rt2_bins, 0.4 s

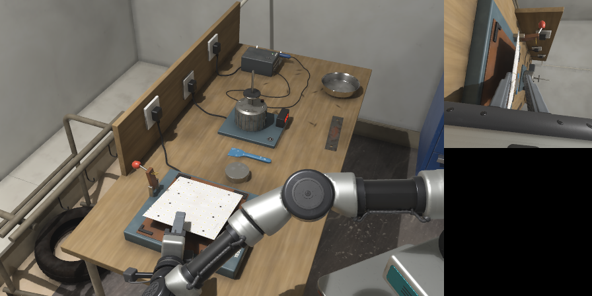R 432 510 101, 88 -39 -27, 20 -19 96, 30. Camera -278 692 966, 70 -29 -65, -38 -93 1

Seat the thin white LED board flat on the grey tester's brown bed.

0 129 127 120 161 161 130 195
